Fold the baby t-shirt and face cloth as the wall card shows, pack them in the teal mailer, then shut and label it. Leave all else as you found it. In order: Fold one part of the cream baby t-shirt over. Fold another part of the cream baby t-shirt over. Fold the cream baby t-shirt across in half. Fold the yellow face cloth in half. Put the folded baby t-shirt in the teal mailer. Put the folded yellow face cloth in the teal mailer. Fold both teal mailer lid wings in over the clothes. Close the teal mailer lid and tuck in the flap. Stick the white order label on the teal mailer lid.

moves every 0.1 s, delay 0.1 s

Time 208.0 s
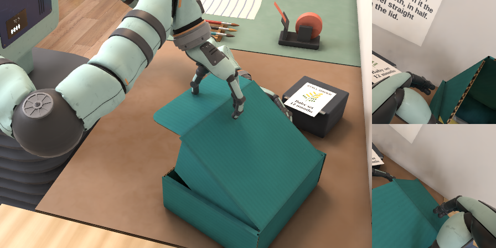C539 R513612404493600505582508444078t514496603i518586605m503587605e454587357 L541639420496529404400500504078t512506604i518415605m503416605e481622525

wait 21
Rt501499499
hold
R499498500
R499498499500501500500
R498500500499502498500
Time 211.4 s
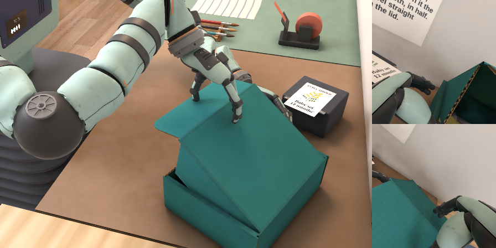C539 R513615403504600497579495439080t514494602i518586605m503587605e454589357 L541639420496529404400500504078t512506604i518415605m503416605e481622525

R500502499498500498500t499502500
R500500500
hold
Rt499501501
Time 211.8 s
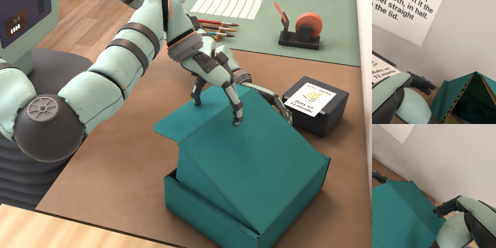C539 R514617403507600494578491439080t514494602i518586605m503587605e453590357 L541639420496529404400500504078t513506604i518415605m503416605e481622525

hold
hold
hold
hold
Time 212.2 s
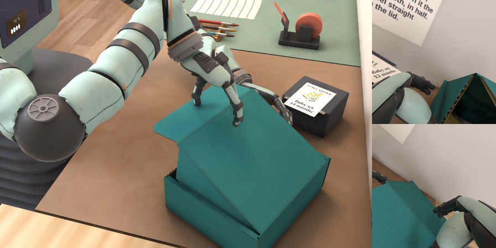C539 R514617403507600494578491439080t514494603i518586605m503587605e453590358 L541639420496529404400500504078t513506604i518415605m503416605e481622525

hold
hold
hold
hold
hold
hold
Rt499501500
hold
hold
hold
hold
hold
hold
hold
hold
hold
hold
hold
hold
Rt499501500
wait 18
Rt499501500
hold
hold
L498498500503501500500
L498498500505503500500
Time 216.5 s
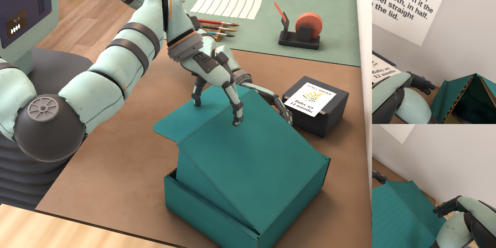C539 R514617403507600494578491439079t514495603i518586605m503587605e453590358 L541639420496530405400500504078t513506604i518415605m503416605e481622525

L499498499506504500500
L499498499508504500500
Rt499501500 L499498499509505501500
L499499499509505501500
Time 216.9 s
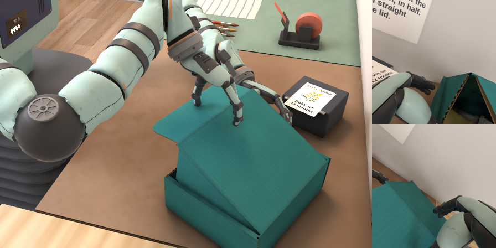C539 R514617403507600494578491439079t513495603i518586605m503587605e453590358 L541639419491539409400499510078t513506604i518415605m503416605e486615526

L498498499509505500500e517467496
L498498500508505500500
L498499499508505500500
L499500499508504500500
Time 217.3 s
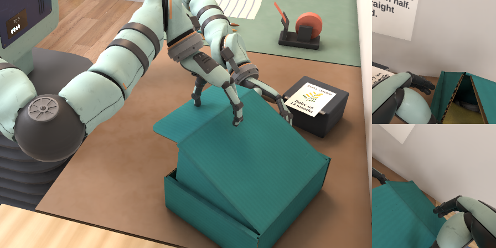C539 R514617403507600494578491439079t513495603i518586605m503587605e453590358 L540640419484550415401497517078t513506604i518415605m503415605e493602526

L498500499507504500500
L498500499507505500500
L498501498507505500500
L498501499507504499500
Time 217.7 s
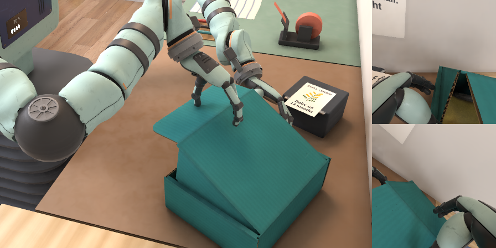C539 R514617403507600494578491439079t513495603i518586605m503587605e453590357 L540641419478559422403495523078t513506604i518415605m503415605e497591522

L498500499505503499500
L498500499504502500500
hold
Li500501501
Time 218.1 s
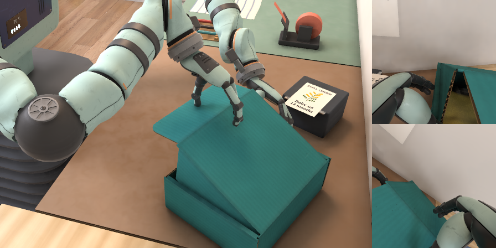C539 R514617403507600494578491439079t513495603i518586605m503587605e453590358 L540642419476564427404493526079t513506604i518415605m503415605e499583518

hold
hold
hold
Li500502500
Rt501500500 L497499499
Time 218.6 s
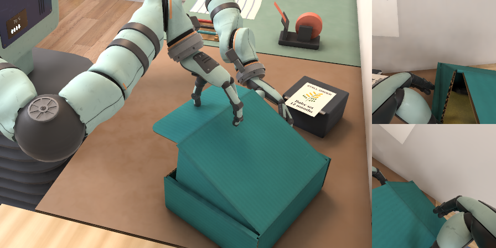C539 R514617403507600494578491439079t513495603i518586605m503587605e453590357 L540642419476564427404493526079t513506604i518415605m503416605e499582518

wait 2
R498499500
hold
Li501503501
hold
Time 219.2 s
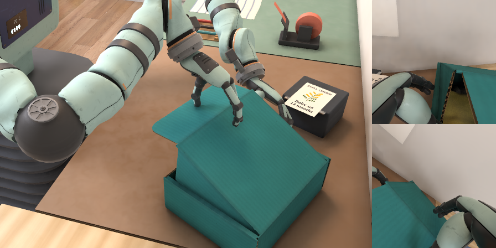C539 R514617403507600494578491439079t513495603i518586605m503587605e453590357 L540642419476564427404493526079t513506604i518415605m503416605e499583518

hold
hold
hold
hold
Li500503501
hold
hold
Rt501501500
hold
hold
hold
Li500503500
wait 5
Li500502501
hold
Rt501500500 Li500502501
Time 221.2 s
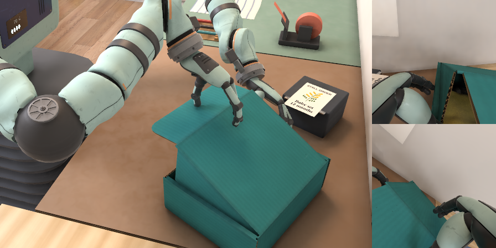C539 R514617403507600494578491439079t514495603i518586605m503587605e453590357 L540642419476564427404493526078t513506604i518416605m503416605e499583518

hold
hold
R498498501
R497498503500501499500
R495497504
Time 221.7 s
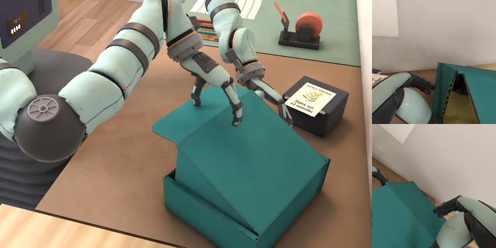C539 R513617403507600494578491438079t514495603i518586605m503587605e453590357 L540642419476564427404493526078t513506604i517416606m503416605e499583518

R495497504499501499500e502493500
R495497503e503490500 Li501501500
R495497503e502490500
R495497504499501499500e502490501
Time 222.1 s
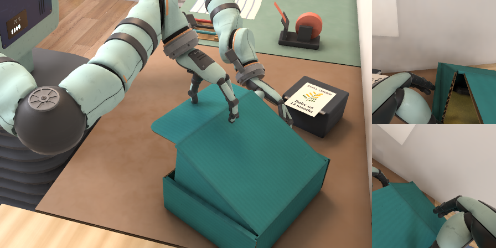C539 R512616405508599493577489438079t514495603i518586605m503587605e454587357 L540642419476564427404493526078t513506604i518416606m503416605e499583518

R494497504499502499500e503489502
R494498504499501499500e503490501
R495497504499501499500e503490501
R495497503499501499500e502490502 L498498500i499500500
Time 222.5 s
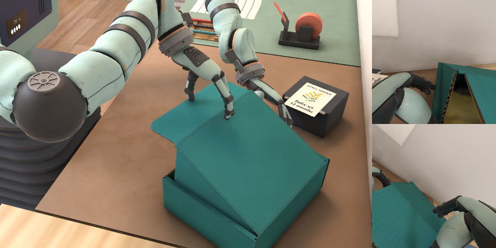C539 R510616406510599492576487436079t514495603i518586605m503587605e455581357 L540642419475564427404493526078t513506604i518416605m503416605e499583518

R496498503499501499500e501492501
R497498502e501496501
hold
hold
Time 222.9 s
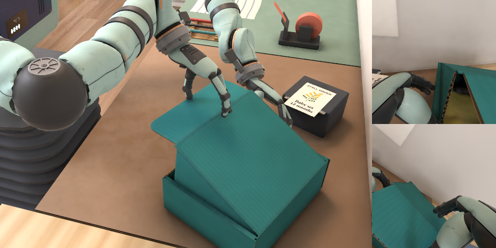C539 R509615407511599490575486436079t515495603i518586605m503587605e456577358 L539642419475564427404493526078t513506604i517416605m503416605e499583518

Rt499500500
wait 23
Rt499500500
hold
R497498501
R495498503500499499500
R494498504
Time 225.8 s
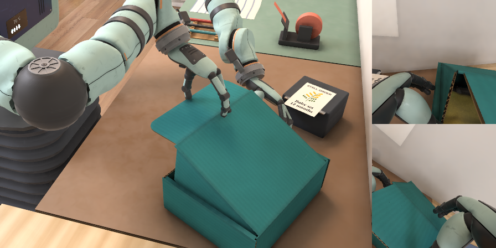C539 R509615407511599491575486436079t513495603i518586605m503587605e456577358 L540642418475564427404493526078t513506604i517416605m503416605e499583518

R495498504499499499500t499498501e502495502
R496499504498498499500e502493502
R496500504499498498500t500497501e501496501
R498501503498497497500e500501501
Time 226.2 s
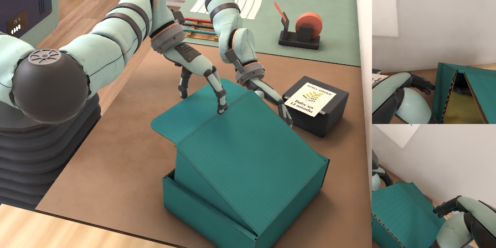C539 R507615409513599489577483438081t513493603i518586605m503587605e457574358 L540642418475564427404493526078t513506604i517416605m503416605e499583518

R499503501496496495500
R499504501494495492500
R499503501493495490500
R500502501493495490500 Li501500500
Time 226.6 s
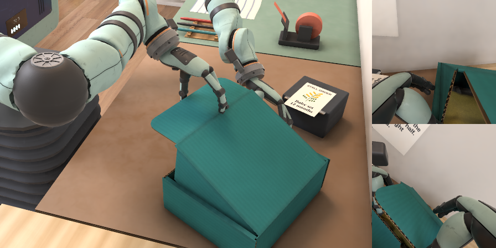C539 R508617410523596484578471445081t513491604i518586605m503587605e456575359 L540642418475564427404493526078t513506604i517416605m503416605e499583518

R501502500493494490500e498516499
R501502500493495491500
R501502499495496491500
R501501499496496493500
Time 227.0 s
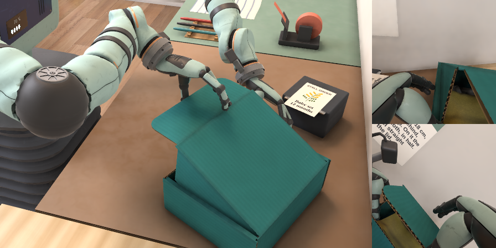C539 R509618409539589477577455454081t513491604i518586605m503587605e456581358 L540642419475564427404493526078t513506604i518415605m503416605e499583518

R500500499497497495500
R499499500498498497500
R499499500
hold
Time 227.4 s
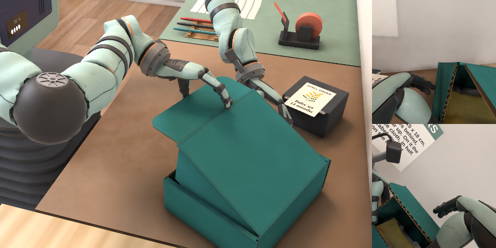C539 R510619409545586475575449459081t513491604i518586605m503587605e455582357 L540642418475564427404493526078t513506604i518416605m503416605e499583518

hold
R499499500
R500501500500499499500
R502503500499499498500
R503503499498499496500
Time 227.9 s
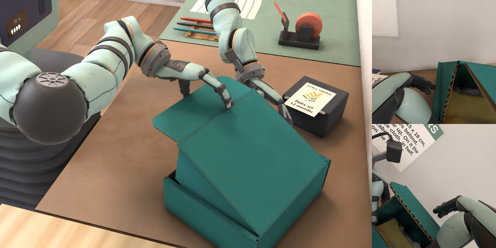C539 R510619409546585475575448460081t513491604i518586605m503587605e455582357 L540642418475564427404493526078t513506604i518416605m503415605e499583518

R502501498498499495500
R503500497497498494500e498505499
R504499497496498493500 Lt499500500
R505499496496498493500e496509497
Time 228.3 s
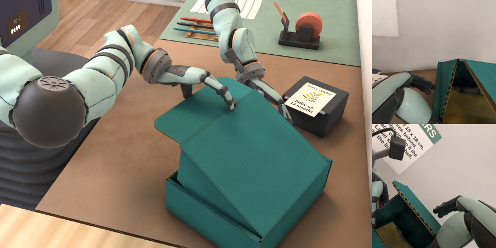C539 R512620408552581473572441463081t513491604i518586605m503587605e455584357 L540642418476564427404493526077t514505605i518415605m503416605e499583518

R505498495496498492500e495512496 Lt498502500
R505498495496498492500t500501500e496508496 Li499502501
R504499497497498493500e497505497
R501498499498498495500e498501499
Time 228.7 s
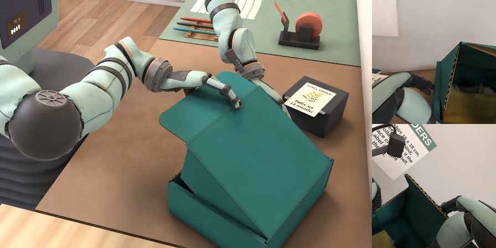C539 R515620406562573471566432469081t513491604i518586605m503587605e453588356 L540642418476564427404493526078t513505605i518415605m503416605e499583518

R499498500
hold
Lt499502499i501501500
hold
